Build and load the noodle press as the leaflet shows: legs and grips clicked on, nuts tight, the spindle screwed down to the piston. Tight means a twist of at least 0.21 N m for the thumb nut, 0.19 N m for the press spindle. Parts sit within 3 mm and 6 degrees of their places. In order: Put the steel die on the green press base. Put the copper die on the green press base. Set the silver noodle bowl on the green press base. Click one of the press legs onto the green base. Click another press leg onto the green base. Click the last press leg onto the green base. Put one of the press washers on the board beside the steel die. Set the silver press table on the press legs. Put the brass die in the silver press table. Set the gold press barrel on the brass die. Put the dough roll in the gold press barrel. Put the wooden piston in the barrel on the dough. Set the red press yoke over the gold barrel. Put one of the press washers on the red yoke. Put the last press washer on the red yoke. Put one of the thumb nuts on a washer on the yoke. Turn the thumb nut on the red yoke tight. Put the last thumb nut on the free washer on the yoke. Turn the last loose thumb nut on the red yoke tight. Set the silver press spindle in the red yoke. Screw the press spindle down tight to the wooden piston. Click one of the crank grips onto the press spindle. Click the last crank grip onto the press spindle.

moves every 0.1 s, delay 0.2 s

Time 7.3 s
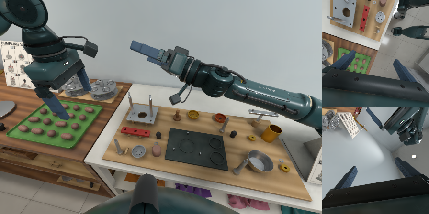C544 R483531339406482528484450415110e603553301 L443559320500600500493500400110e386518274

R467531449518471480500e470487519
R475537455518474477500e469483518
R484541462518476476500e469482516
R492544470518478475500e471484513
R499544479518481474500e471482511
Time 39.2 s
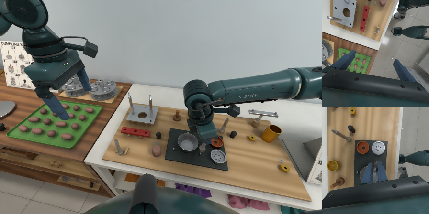C544 R544600316535594503508501400014e598533306 L443559320500600500493500400110e386518274

R500515500
R500513500
R500513500
R500509500
hold
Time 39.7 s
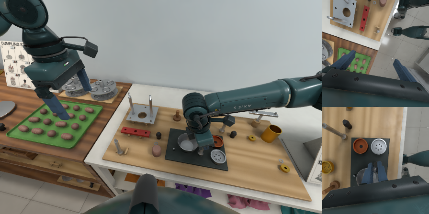C544 R545610317535594504508501400014e597538307 L443559320500600500493500400110e386518274

R500501500
R500499500
R499498500
R499497500
hold
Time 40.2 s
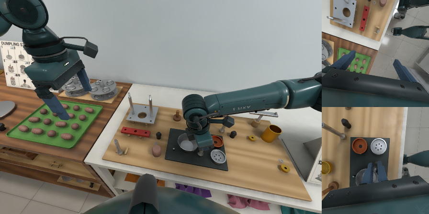C544 R544610316535594504508501400014e597538307 L443559320500600500493500400110e385518274

hold
R499497500500500500514
hold
hold
hold
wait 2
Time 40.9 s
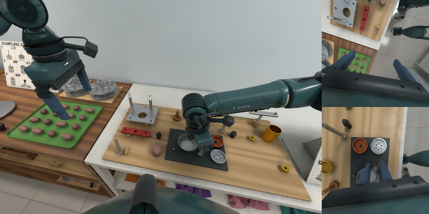C544 R544609317535594504508501400028e597538307 L443559320500600500493500400110e386518274

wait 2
R501484500500500500506
R502468501500499501500
R505458505500496502500
R510459511499491503500
R519469520498482506500
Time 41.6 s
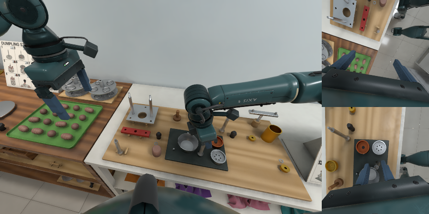C544 R545598317533594505510501401034e600533305 L443559320500600500493500400110e386518274

R526482528497475508500
R531496532496472509500
R532507532496470509500
R532513531495469509500
R531514531493469508500e516505482
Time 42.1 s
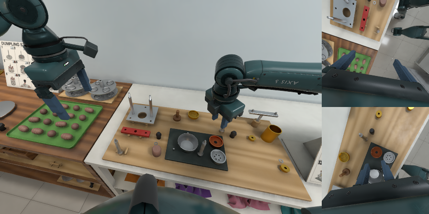C544 R559590332516598510552501415034e616531291 L443559320500600500493500400110e386518274

R531514530492469507500
R530513528493471506500
R523515521495478504500
R514516512497486502500
R505511505
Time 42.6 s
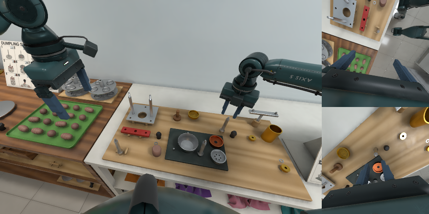C544 R575597346500600502587501451034e620534287 L443559320500600500493500400110e386518274

R502504501500498500500
hold
R500499500500500500500
R499501500
R499508501
R500516501
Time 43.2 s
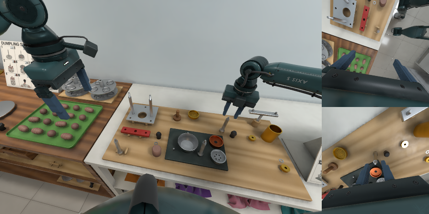C544 R576600348500600501590501457034e620535287 L443559320500600500493500400110e386518274

R501520500
R500520499
R499519500
R500517500
R500510500
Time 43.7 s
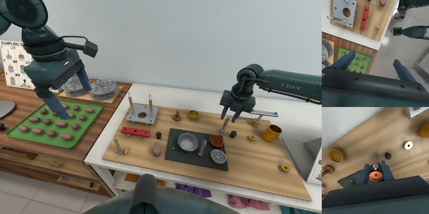C544 R576609348500600501590501456034e619539289 L443559320500600500493500400110e386518274

R500503500
R500500500
R500500500500500500474
hold
hold
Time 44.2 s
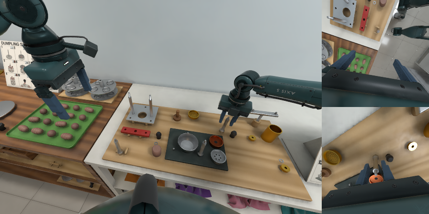C544 R576612348500600501590501457030e619540289 L443559320500600500493500400110e386518274

hold
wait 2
R500499500
R500493500
R500487500
R500485500
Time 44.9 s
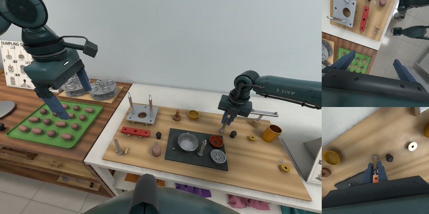C544 R576612348500600501590500457014e619539289 L443559320500600500493500400110e386518274

R500487500
R500492500
hold
hold
hold
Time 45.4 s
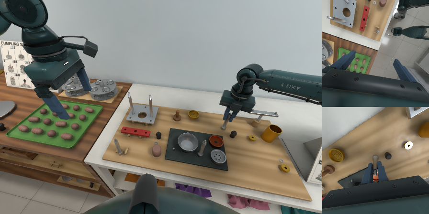C544 R576606348500600501590501456014e619538288 L443559320500600500493500400110e386518274

R485497498500497500500
R469494496500495500500e490495512
R458491495500493500500e486494517
R455491494500492500500e482495518
R454491493500492500500e479496520
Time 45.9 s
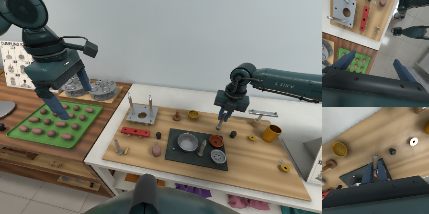C544 R565605347500600501593501463014e615537292 L443559320500600500493500400110e386518274

R454490493500492501500
R454490493500492501500
R456491494500492500500
R464495496500493500500
R475498497500495501500
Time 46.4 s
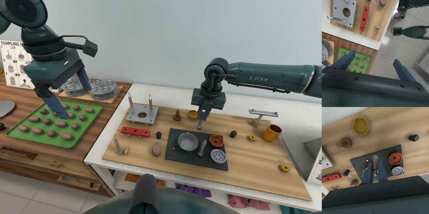C544 R541599343500600501597501477014e603534303 L443559320500600500493500400110e386518274

R488500498
R496500499
hold
hold
R501511500500500499500
R501522500
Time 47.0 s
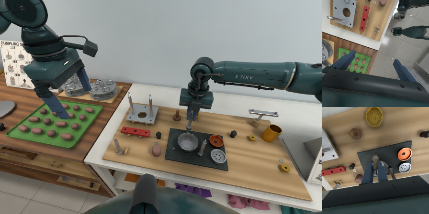C544 R534599342499600501598501481014e599534305 L443559320500600500493500400110e386518274

R500522500500500499500
R500515500
R500513500
R500513500
R500508500
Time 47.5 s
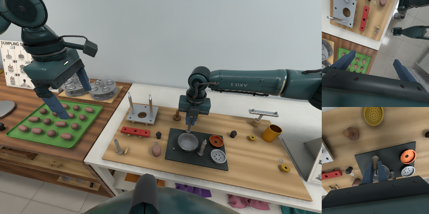C544 R534608342500600501598500481014e598539306 L443559320500600500493500400110e386518274

hold
R500501499
R500499499
R500498499
R500497500
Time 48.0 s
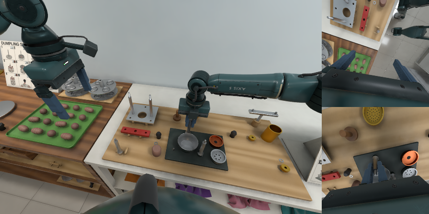C544 R534610342500600501598500481014e598539306 L443559320500600500493500400110e386518274

hold
hold
R499497500499500500515
hold
hold
R501500499500500499500
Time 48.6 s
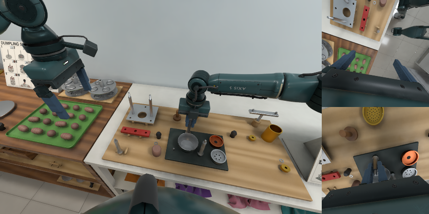C544 R534609342500600500598500481022e597539306 L443559320500600500493500400110e386518274

hold
hold
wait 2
R500484500 L505511500500488500460
R501468500e502482499 L510523499500475500460
R505458500 L514531499500467500460
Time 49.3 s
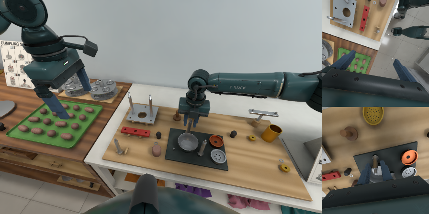C544 R534609342501600500598499481029e598538306 L443559320500600500495500400110e386518274

R512456500 L515534499500463500460
R521458500 L515535499500462499460
R530463499 L515535499501462499460
R538472498 L515535498500462499462
R543480498 L516534498500462499500e508509510
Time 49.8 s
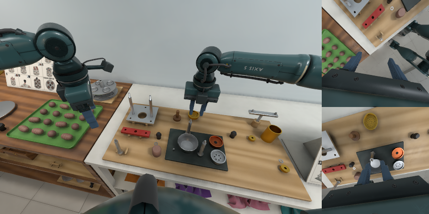C544 R541587342500600501598500481029e605529301 L451577320500600500556500417067e388524279

R546486499 L516534499500462500500e511507512
R547488499 L514533499500464500500
R547489498 L510530499500472499500
R545490498499500500500 L506525499500483499500
R537492499e514498481 L503514500500492500500
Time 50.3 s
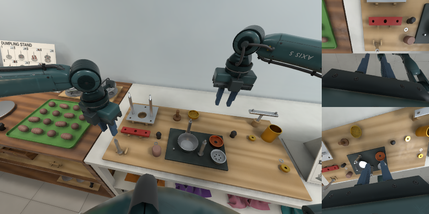C544 R564577341500600501598500481029e619528287 L459595319499600500596500471033e393529285

R527494499
R514497499 L500500500
R505499500
hold
hold
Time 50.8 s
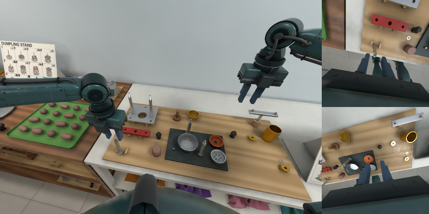C544 R579574340500600500598500481029e624528281 L460601319499600500598500481033e394531286

L499509500
L499517500
L499521501
L500520500
L500519500
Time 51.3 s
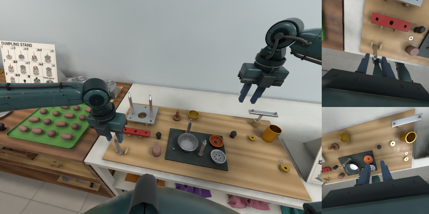C544 R579574340500600500598500481029e624528281 L459607319499600500598500481033e394534286

L500517500
L500510500
hold
hold
L500500500500500500474
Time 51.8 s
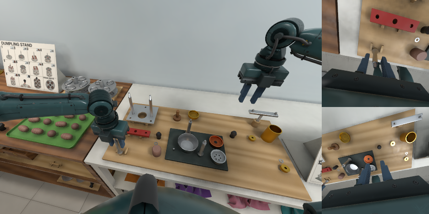C544 R579574340500600500598500481029e624528281 L459614319499600500598501481033e395538287

hold
hold
hold
hold
hold
L500499500
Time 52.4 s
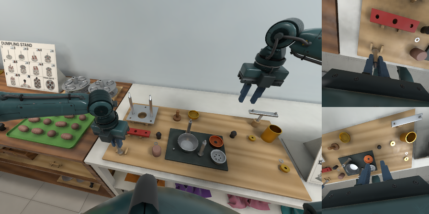C544 R579574340500600500598500481029e624528281 L459614319499600500598500481013e395538287

L500493500
L499487500
L499485500
L500487500
L501492500
hold
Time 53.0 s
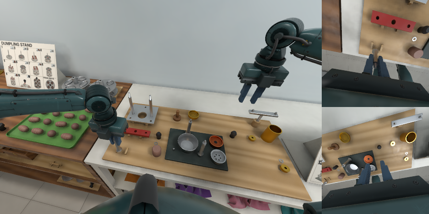C544 R579574340500600500598500481029e624528281 L459608319500600500598500481013e394536286

L500500500
hold
L501498500
L508486500e507490505
L519475501
L534479501
L546491501
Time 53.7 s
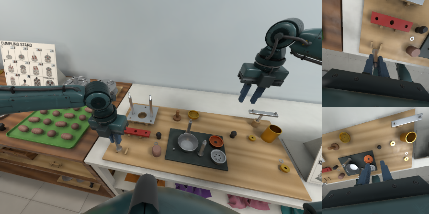C544 R579574340500600500598500481029e624528281 L462604319500600500598500481013e397532288

L552498502
L554499502e545499523
L553499501500500499500e545497519
L553498502
L553498502
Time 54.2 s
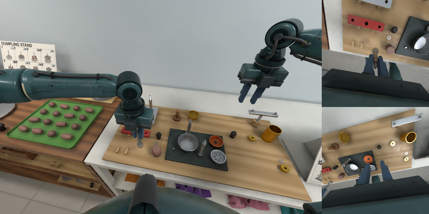C544 R579574340500600500598500481029e624528281 L487599320499600500598501481013e419531301

L551499502
L542501501501500499500
L530503501
L515502501
hold
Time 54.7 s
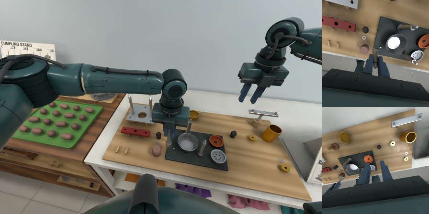C544 R579574340500600500598500481029e624528281 L513599321500600500598500481013e441533305

L500500500
hold
L500502500
L500512500
L500522501
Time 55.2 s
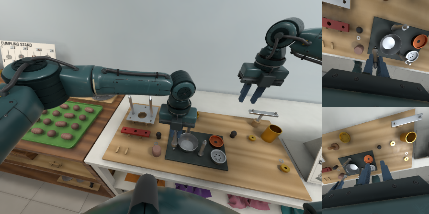C544 R579574340500600500598500481029e624528281 L515600322501600500598500481013e442534305

L500521501e504507501
L501515500e504503500
L500513499e502506500
L500513500
L500509501
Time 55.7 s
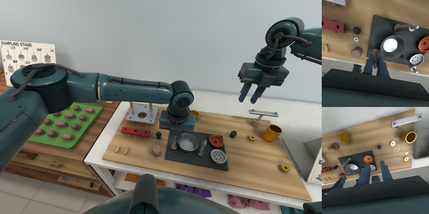C544 R579574340500600500598500481029e624528281 L515609322500600500598500481013e444538305

hold
L500503500
L500501500
L500499500
hold
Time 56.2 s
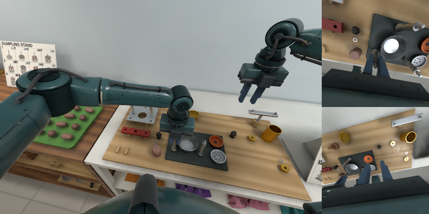C544 R579574340500600500598500481029e624528281 L515611322500600500598500481013e444539306

L500498500
hold
hold
L500499500500500500514
hold
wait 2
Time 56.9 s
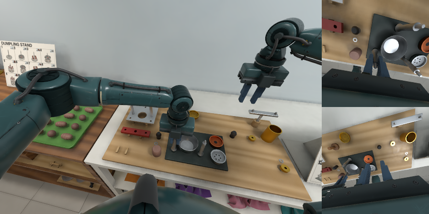C544 R579574340500600500598500481029e624528281 L515611322500600500598500481023e444539305

hold
hold
R484508498500500500504 L499483500
R467517496500499500500 L498464500500501500500
R456522495 L493454498500506500500
R454524495500498500500 L486454495500513500500e482472497
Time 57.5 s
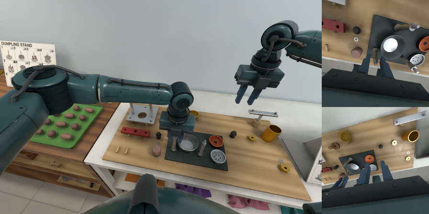C544 R572578340500600500598500482033e622529284 L515603322500600500598500481027e443535305

R453525494e479503524 L475458492500523501500e472474495
R452524494501498500500e476502525 L466465490500531501500
R451524495 L460475488500536501500
R451524494500499501503 L457484487500539501500
R452524494500499501500 L456489486499540501500
